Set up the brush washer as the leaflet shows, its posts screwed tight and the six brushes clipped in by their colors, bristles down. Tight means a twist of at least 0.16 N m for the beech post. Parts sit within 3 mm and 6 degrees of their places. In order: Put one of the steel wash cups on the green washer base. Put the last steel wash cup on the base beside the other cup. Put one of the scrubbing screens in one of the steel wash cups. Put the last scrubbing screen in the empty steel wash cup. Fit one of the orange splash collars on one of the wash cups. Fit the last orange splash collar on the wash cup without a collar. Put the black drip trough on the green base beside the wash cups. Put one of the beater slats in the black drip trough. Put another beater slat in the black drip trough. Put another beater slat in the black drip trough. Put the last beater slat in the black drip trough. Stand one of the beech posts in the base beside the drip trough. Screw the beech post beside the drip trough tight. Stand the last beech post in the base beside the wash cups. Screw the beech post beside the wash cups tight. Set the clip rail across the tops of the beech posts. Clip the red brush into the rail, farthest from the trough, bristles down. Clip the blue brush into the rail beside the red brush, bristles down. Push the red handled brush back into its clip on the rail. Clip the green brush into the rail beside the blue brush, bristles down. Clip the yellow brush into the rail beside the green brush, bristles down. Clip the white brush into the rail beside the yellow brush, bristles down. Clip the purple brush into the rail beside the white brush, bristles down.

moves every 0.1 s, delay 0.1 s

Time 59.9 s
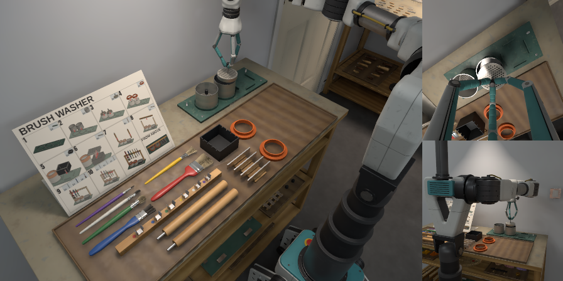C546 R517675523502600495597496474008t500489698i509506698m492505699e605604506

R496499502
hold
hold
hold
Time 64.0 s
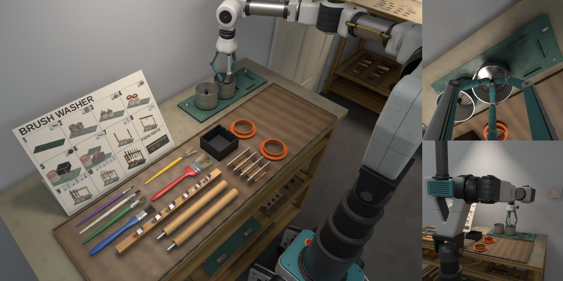C546 R515695524502600496597497474008t500488699i509505698m492504698e602614504

R501503498
R501504498
R500498499
R500498499
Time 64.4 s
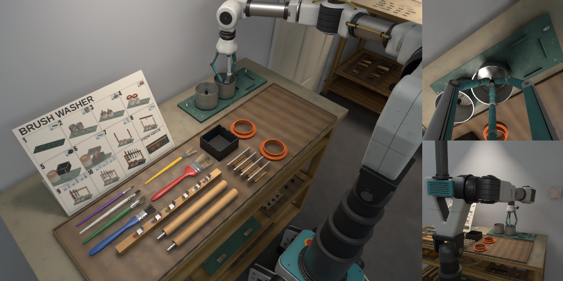C546 R515696524502600496597497474008t500488699i509505698m492504698e602614504

hold
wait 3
R501499498t500509497i488493495m512492494
Rt500503499i495497498m505497498
Rt500499500i501500500m499500500
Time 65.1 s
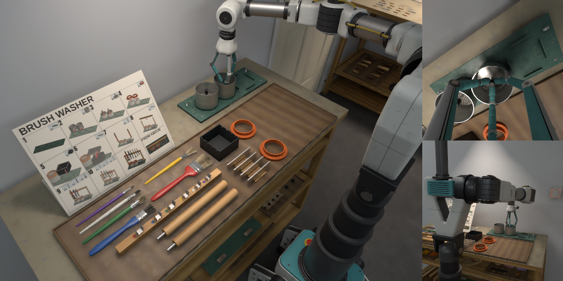C546 R515696524502600496597497474008t500488699i509505698m492504698e602614504

Rt500499500i501501500m499501500
Rt500499500i501501500m499501500
Rt500498500i502501500m498501500
Rt500498500i502501500m498501500
hold
Ri502502500m497502500
Ri502502501m497503501
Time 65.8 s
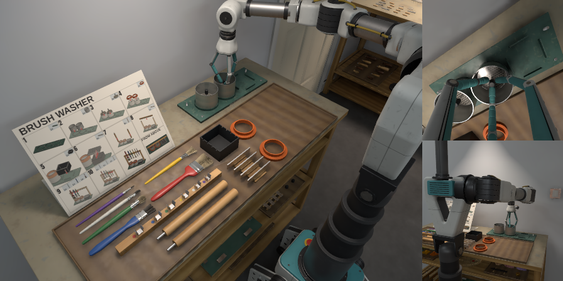C546 R516696524502600496597497474016t500484699i512507698m488506699e602614504

Rt500499501i502502501
Ri502501501
Rm499501500
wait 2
R500492498
R500485498
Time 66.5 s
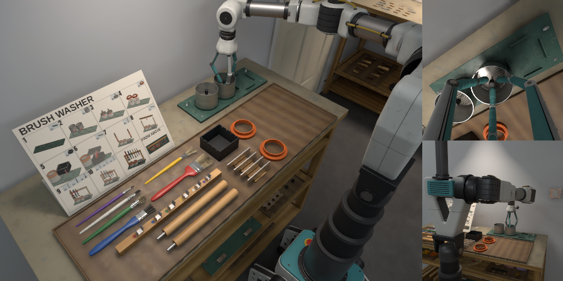C546 R516696524502600496597497474022t500482700i515509699m485509699e602614504

R499474499
R498468498t500498500i502501500m498501500
R499466493t500492500i507504500m493504500
R502470485t500487500i511507500m489506500
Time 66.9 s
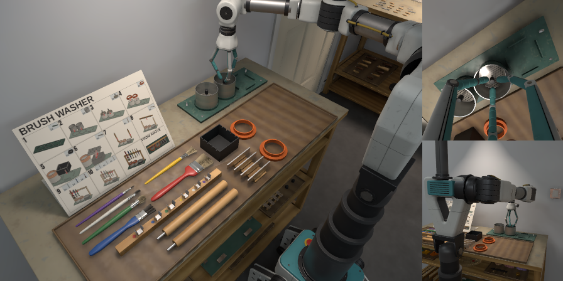C546 R515690524502600496597497474023t500482700i516509700m484509699e602611504

R507479472t500484500i514508500m486508500
R510488462t500483500i515509500m485509500
R513495453t500483500i516509500m485509500
R514499449t500486500i513507500m487507500
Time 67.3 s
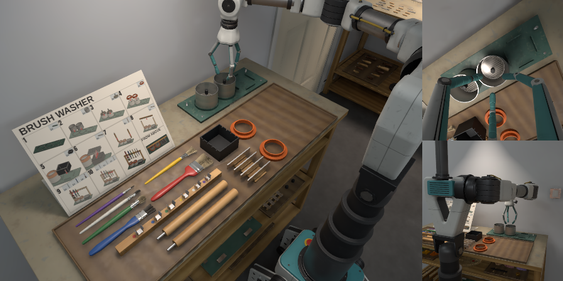C546 R517683518502600496597497474059t500463700i531518700m469518700e606608506

R514502448
R513503447
R512504448
R511504448
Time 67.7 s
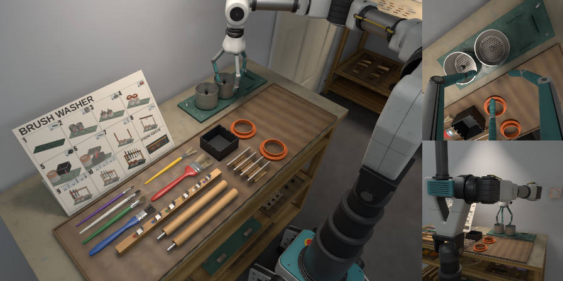C546 R521683502502600496597498474087t500450700i543525700m457525700e611609508

R512504448
R514506448
R516510449
R517515451
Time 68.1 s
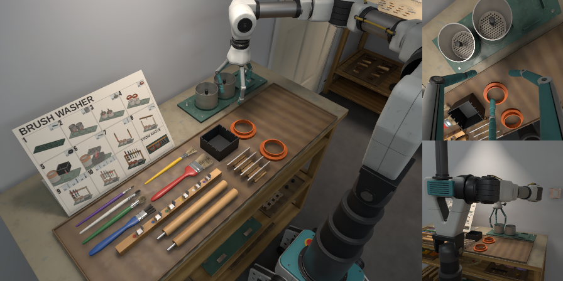C546 R525685486502600496597498474087t500450700i543525700m456525700e612611509

R516517455
R513518461
R509522471
R506527482
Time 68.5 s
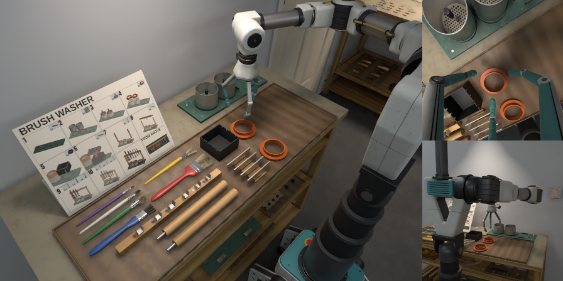C546 R530690472502600496597497474087t500450700i543525700m456525700e612614508

R503527490
R502523495
R501515497
hold
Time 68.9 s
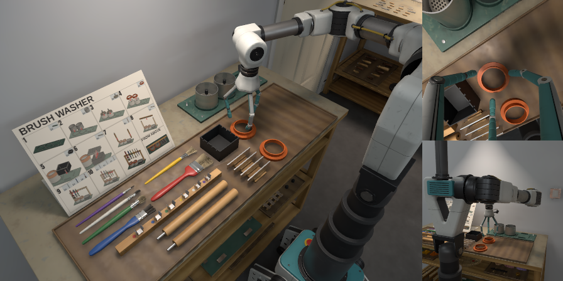C546 R532699467502600496597497474087t500450700i543525700m456525700e612619508

hold
hold
hold
R501500498
R502501497
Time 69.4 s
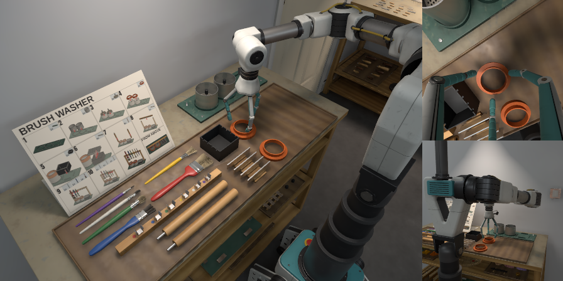C546 R532701467502600496597497474087t500450700i543525700m456525700e612620507

R502503496
R502505496
R501506497
R501507498
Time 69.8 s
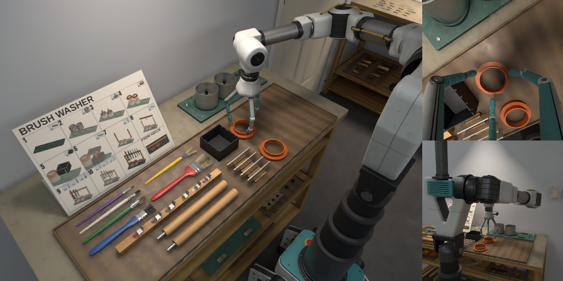C546 R533702466502600496597497474087t500450700i543525700m456525700e612620507

R500507498
R499507498
R499507498
R500507498
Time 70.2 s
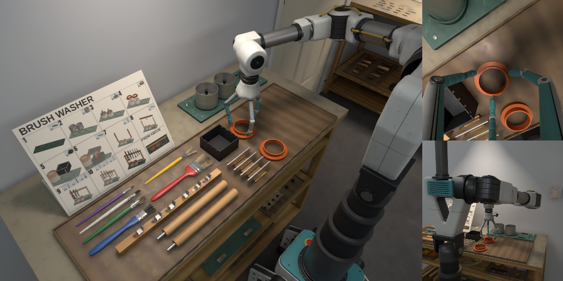C546 R532704466502600496597497474087t500450700i543525700m456525700e612622507

R501507499
R501507499
R500507499
R500506499
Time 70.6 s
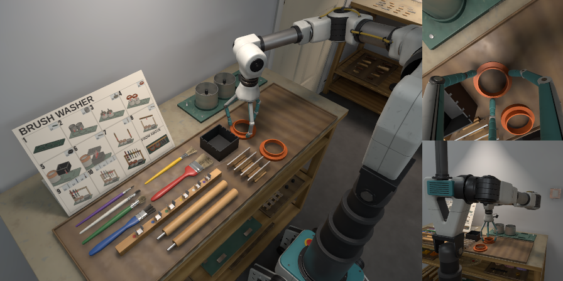C546 R533707466502600496597497474087t500450700i543525700m456525700e612623507

R500504499
R500499499
hold
Rt500500499
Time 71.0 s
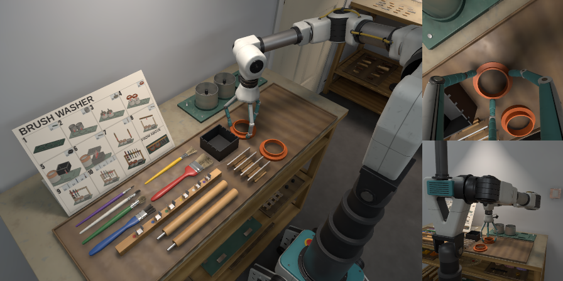C546 R533708466502600496597497474088t500450700i543525699m456525699e612623507

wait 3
Rt500503500i498499500m503499500
Rt500505501i496497500m504498500
Rt500505501m504498500
Rt500500501i499500500m501500500
